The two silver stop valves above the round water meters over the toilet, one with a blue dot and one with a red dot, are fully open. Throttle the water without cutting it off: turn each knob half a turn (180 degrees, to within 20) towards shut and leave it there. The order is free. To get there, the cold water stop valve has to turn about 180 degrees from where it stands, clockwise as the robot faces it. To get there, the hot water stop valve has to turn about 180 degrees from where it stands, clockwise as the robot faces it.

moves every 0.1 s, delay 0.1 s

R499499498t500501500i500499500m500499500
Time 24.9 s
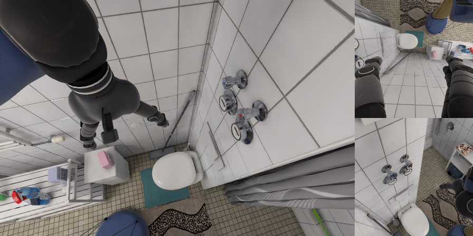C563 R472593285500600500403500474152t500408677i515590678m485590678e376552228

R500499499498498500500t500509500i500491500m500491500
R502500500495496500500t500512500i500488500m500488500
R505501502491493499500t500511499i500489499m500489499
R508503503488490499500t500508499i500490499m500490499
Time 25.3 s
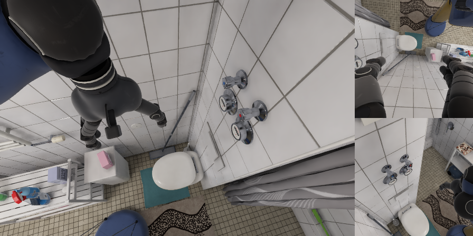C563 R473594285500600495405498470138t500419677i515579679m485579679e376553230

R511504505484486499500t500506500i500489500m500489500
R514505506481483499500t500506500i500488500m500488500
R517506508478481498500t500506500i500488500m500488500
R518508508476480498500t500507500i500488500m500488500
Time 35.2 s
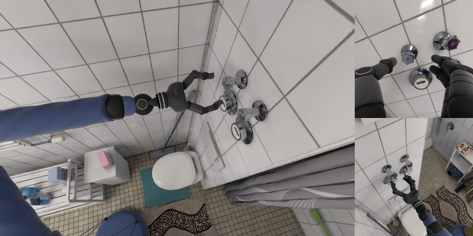C563 R535622340597500526524536410085t500446677i515553678m485553678e350600280

R496499511486500496500e501513510
R497499506492500497500
R498498501496500499500
R498498499
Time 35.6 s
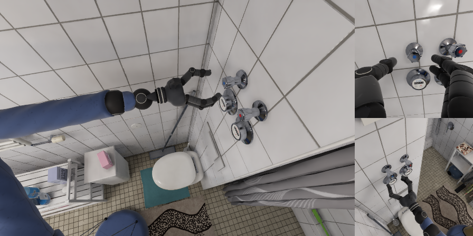C563 R534623345597500525525518405085t500446677i515553678m485553678e349605283

hold
hold
R506499500t500504500i500496500m500496500
R513500502t500512500i500488500m500488500
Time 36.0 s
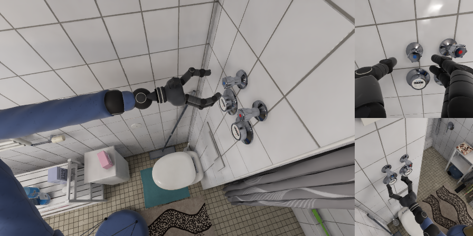C563 R534622345597500526525517405084t500446677i515553678m485553678e349605283

R521500503500499499500i500488500m500488500e522501514
R524499503t500512500i500488500m500488500e525500514
R523498502t500512500i500488500m500488500e524500513
R518497502t500513500i500488500m500488500e521501512
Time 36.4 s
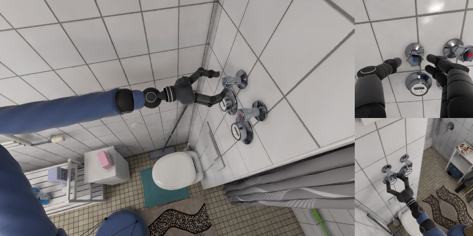C563 R544623347597500526526517405057t500460677i515539678m485539678e356605287

R512497501t500513500i500487500m500487500
R507497500t500513500i500487500m500487500
R503498499t500504499i500497499m500497499
Rt500514494i500490496m500492496
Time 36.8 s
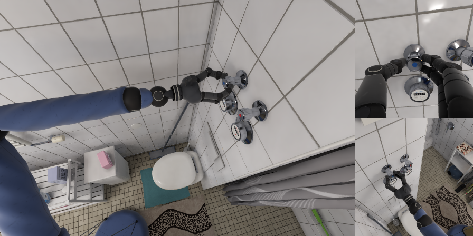C563 R549623348597500526526517405033t500472678i515528679m485526679e362605290

R502498498t500524489i500482493m500483493
R501498498502500500500t500522491i500483494m500484495
R500498498508500502500
R500498497515500504500t500523490i500481493m500483494e508493498
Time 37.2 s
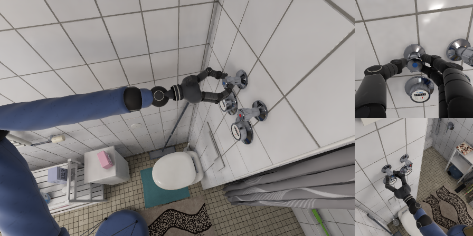C563 R549623349597499526526519405031t500473676i515527678m485526677e362605290

R500498497525500507500t500526489i500479493m500481494
R500498497534500509500t500528488i500478492m500480493e512482492
R500499497543500511500
R500499497549499513500e518476489
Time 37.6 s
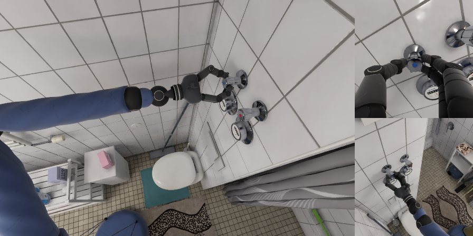C563 R549623349597499526522556420031t500473676i515527678m485526677e365599287

R500499497553499514500e521474486
R500500498554500514500e522474486
R500500498554500515500
R500500498554499515500e524476487
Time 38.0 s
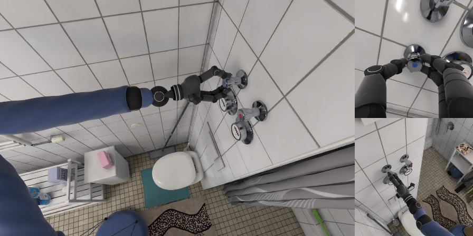C563 R549622348597499526503600491030t500473676i515527677m485526677e373585278

R500500499554499514500e526477486
R500501499554500514500
R500500499554499515500e527480487
R499500500554499515500e529479485
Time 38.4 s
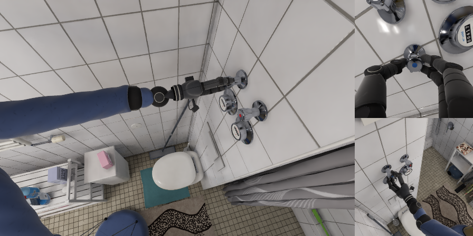C563 R549622348597499526484576563030t500473676i515527677m485525677e382575271

R500500500554499514500e531481486
R500500500552500513500
R499500500547499513500e512497499
R499499501540499511500
